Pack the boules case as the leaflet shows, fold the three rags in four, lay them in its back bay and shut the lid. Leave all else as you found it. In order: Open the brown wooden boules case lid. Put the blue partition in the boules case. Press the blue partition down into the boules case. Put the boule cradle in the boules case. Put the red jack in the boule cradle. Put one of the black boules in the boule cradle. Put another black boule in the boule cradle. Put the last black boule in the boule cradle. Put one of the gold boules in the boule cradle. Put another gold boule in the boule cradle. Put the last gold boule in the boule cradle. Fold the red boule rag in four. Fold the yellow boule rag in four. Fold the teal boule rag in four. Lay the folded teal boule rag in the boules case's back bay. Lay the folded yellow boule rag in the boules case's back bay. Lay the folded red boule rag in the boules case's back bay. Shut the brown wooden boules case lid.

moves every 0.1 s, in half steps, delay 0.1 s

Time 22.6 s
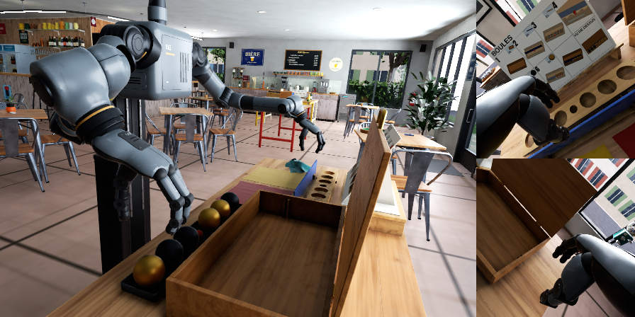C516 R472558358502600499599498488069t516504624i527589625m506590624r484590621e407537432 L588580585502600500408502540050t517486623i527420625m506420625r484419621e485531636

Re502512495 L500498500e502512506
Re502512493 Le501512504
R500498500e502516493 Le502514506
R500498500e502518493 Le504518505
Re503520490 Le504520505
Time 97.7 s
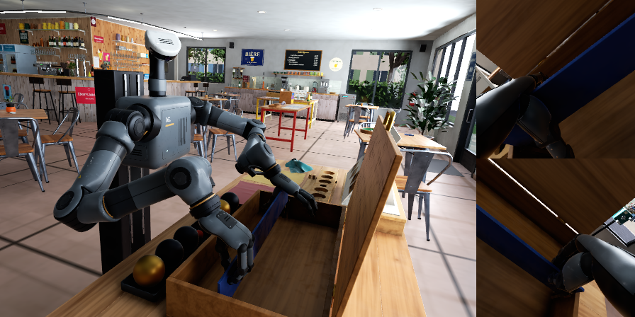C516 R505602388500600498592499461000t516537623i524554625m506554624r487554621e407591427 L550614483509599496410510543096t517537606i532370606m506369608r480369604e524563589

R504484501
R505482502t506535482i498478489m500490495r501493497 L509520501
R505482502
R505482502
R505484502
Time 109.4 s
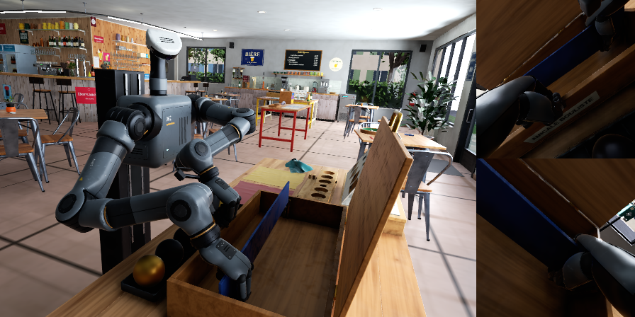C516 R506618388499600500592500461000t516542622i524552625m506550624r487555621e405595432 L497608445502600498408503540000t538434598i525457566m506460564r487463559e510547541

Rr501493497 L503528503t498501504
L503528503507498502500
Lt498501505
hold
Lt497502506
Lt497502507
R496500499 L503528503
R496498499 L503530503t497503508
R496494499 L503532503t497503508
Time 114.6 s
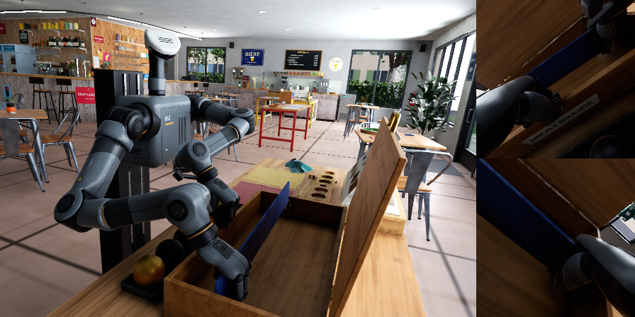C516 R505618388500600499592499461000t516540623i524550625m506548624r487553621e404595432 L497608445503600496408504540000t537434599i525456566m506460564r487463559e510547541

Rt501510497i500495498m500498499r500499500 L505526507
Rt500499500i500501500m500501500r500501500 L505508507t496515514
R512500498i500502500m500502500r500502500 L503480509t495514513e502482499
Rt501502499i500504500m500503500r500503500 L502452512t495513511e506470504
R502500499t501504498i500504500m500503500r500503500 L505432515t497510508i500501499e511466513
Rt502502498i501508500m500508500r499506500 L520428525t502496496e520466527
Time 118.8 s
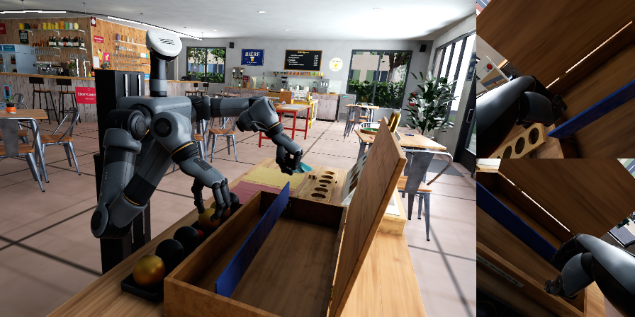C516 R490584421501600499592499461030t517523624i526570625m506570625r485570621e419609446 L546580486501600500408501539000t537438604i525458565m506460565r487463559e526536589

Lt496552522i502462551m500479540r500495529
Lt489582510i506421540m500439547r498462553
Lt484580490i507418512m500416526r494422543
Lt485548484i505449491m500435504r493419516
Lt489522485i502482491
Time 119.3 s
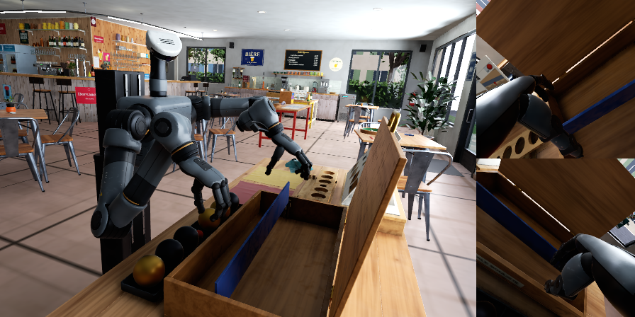C516 R490584421501600499592499461030t517523624i526570625m506570625r485570621e418609446 L546580486501600500408501539096t522528614i531375609m506382613r482395615e526536589

Li501495497m500487494r498481492
Lr499489494
Lm500496498
Rt504502500i500504500m500501500
Rt528515498i502522500m500513503r500505501
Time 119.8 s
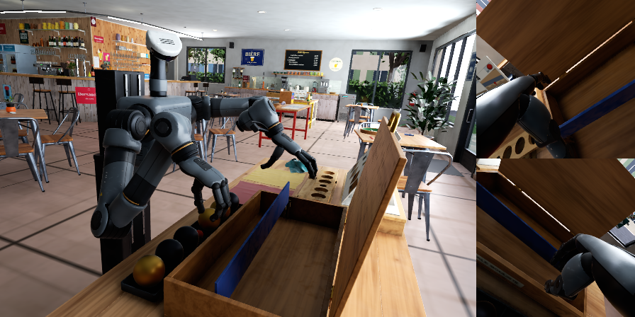C516 R490584421501600499592499461030t518524624i526571625m506570625r485570621e418609446 L546580486501600500408501539096t517536607i532370606m506369607r480370605e526536589

Rt547535485i504545493m500541502r498525502
Rt546552469i506561476m500560492r495552492
Rt519559458m500564475r494562478
Rt494547465i503523483r496542479
Ri501508493
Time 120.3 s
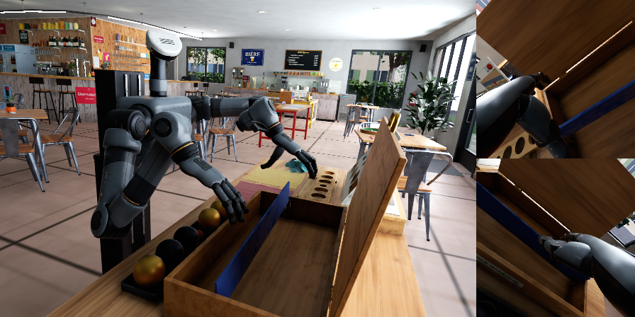C516 R490584421501600499592499461034t570591582i533637603m506646608r479636605e418609446 L547580486501600500408501539096t517536607i532370606m506369607r480370604e526536589

Rt492507496i500496503m500503497
Rt499495506i496461518m500480514r501491507
Rt497483515i492417504m500424518r505450519
Rt487474521i493414463m500396481r508408496
Rt477471519i497448447m500420445r507414455
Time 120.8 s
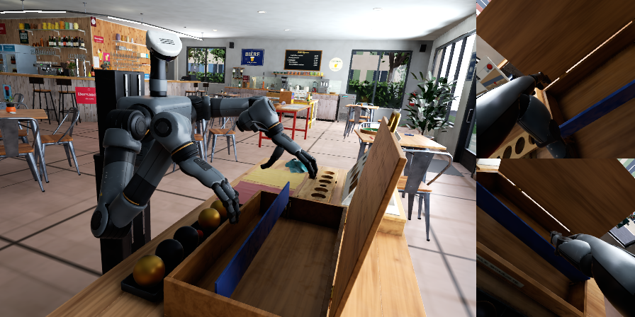C516 R490584421501600499592499461000t558585591i525556604m506573620r484584620e418609446 L547580486501600500408501539096t517536607i532370606m506369607r480370604e526536589

Rt480478513i500485464m500467446r503452443
Rt488490504i500499490r500489464
Rt496498498i500500498m500501493
Rt498499499i500500498m500500497r500501494
R501500502e508502505 L500504500
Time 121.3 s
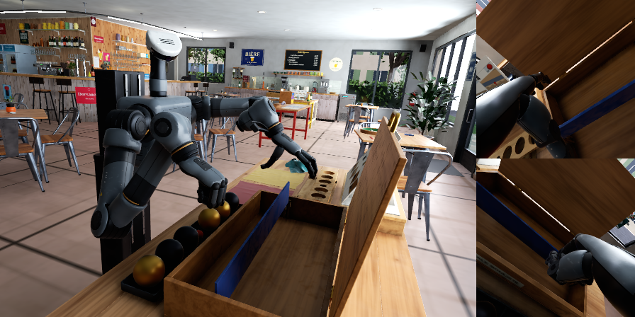C516 R490584421501600499592499461000t540565600i525541568m506540566r487537562e418609446 L547580486501600500408501539096t517536607i532370606m506369607r480370604e526536589

R502500506t499500501i500500498m500500499e515506512 L500512500
R503502508t498501500i500500498e515506512 L500514500
Rt498501500e508502505
Ri500500498
hold
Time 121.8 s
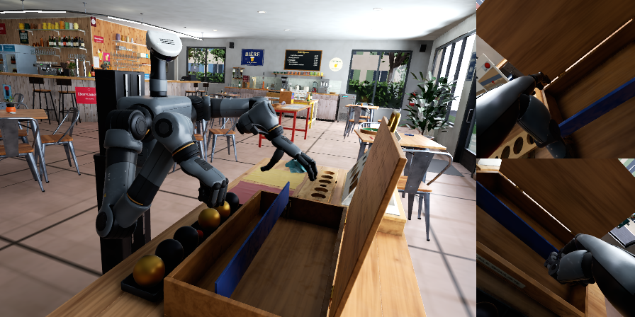C516 R490584422501600499592499461000t538564602i525543566m506540565r487537560e421610448 L547582486501600500408501539096t517536606i532370606m506369607r480370604e526537589

Ri500500498
hold
hold
L500498500
hold
R500498500
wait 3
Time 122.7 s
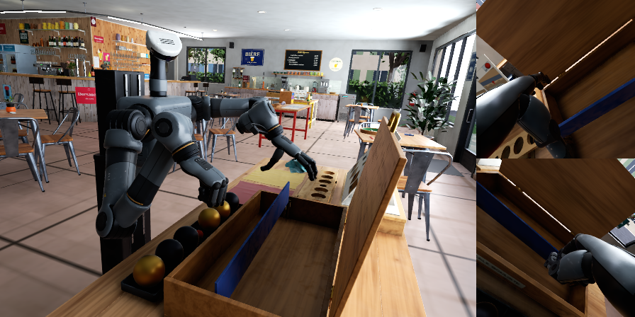C516 R490584422501600499592499461000t538564602i525543566m506540565r487537560e421610448 L547582486501600500408501539096t517536606i532370606m506369607r480370604e526536589

R498502501
Re500498511 Le501494502
Re495492517 L500502500e501490502
Re486484516 Le501488502
Re478480516 Le501486502
Re475478520 Le501484502
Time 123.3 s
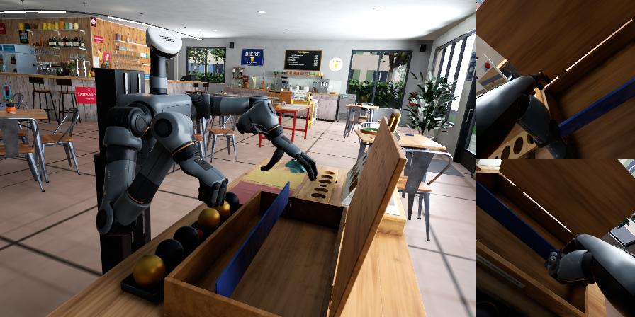C516 R490584422501600499592499461000t538564602i525543566m506540565r487537560e418607451 L547582486501600500408501539096t517536606i532370606m506369607r480370604e527534589

Re472474523 Le501482502
R500502500e470470524 Le501480502
Re471468525 Le500480500
Re471466525 Le500480500
Re473466525 Le500480500
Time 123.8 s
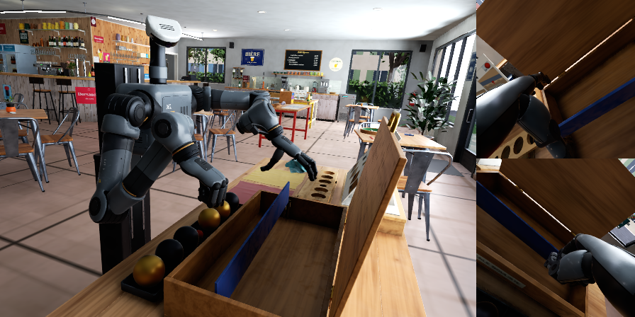C516 R490584422501600499592499461000t538564602i525543566m506540565r487537560e411599458 L547582486501600500408501539096t517536606i532370606m506369607r480370604e527528589

Re475466524 Le500480500
Re476464521 Le500480500
Re476462521 Le500478500
Re478462523 Le498480501
Re480462522 Le497480499
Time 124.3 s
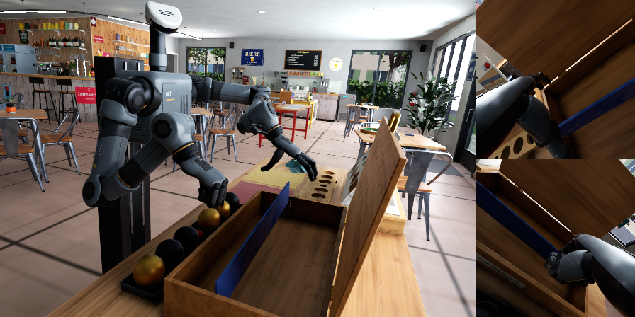C516 R490584422501600499592499461000t538564602i525543566m506540565r487537560e405590464 L547582486501600500408501539096t517536606i532370606m506369607r480370604e526523588

R500498500e483466519 L498500501e497482499
Re488474513 Le498486501
Re493482509 L500498500e498490501
R500498500 Le499492498
hold
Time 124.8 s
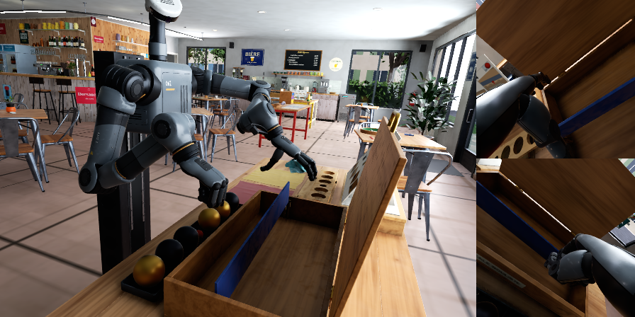C516 R490584422501600499592499461000t538564602i525543566m506540565r487537560e402583467 L546582486501600500408501539096t517536606i532370606m506369607r480370604e526519588

hold
hold
hold
R502502510 L500506500
R504506524 L500518500
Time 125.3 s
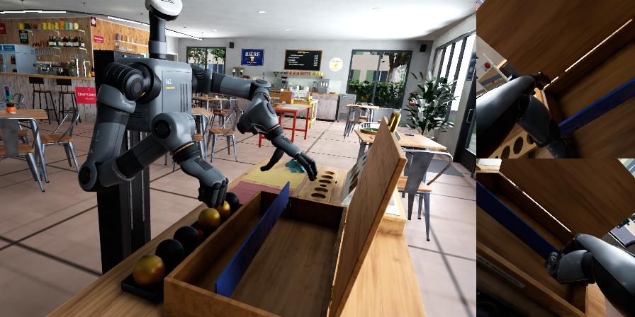C516 R490584422501600499592499461000t538564602i525543566m506540565r487537560e401583468 L546583486501600500408501539096t517536606i532370606m506369607r480370604e526520588

R512512538 L500530500
R519516546500502500500 L500540500
R522520554 L499548498
R520520556e488498513 L503550497498502501500
R519520559e481494500 L503548497
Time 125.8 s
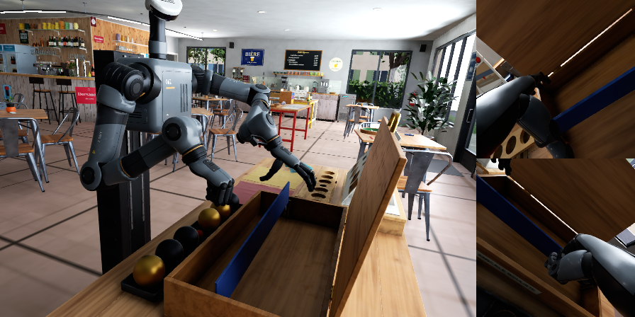C516 R495589435501600499592499460000t538564602i525543566m506540565r487537560e400584473 L547593485501600500408501540096t517536606i532370606m506369607r480370604e525526586

R518520562e485494499 L502550499
R518518562500502500500e495500510 L499548498499500498500
R518518562e500502519 L499550498
R518522562 L500544500
R520524561e498500507 L500538500
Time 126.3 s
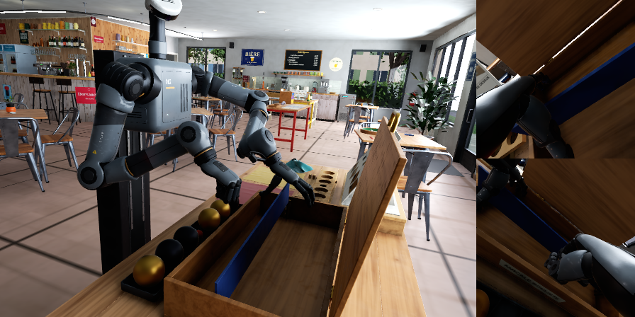C516 R500594451500600498591499459000t538564602i525543566m506540565r487537560e397583476 L547607485501600500408501540096t517536606i532370606m506369607r480370604e523532584

R519528557e499498498 L501534497
R517532547e497498492 L505530496
R513536536e496498495 L505526496500502500500
R508536523e494498502 L508520497
R502536512e491496505 L508514499
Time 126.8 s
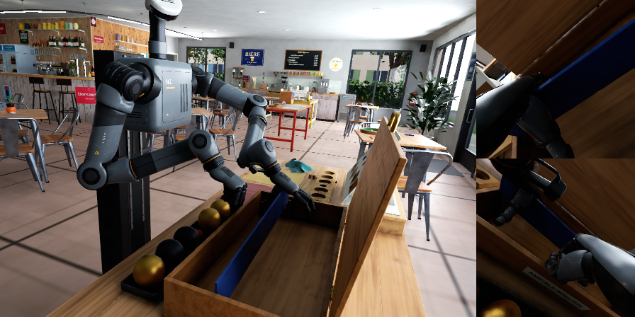C516 R504603462500600498591499459000t538564602i525543566m506540565r487537560e396583475 L548614484502600500409501541096t517536606i532370606m506369607r480370604e522536582

R499534504500500500500 L504512501
R501530502 L503512503
R503524501
R502528499 L503512501t500501499
R504530499t499500502
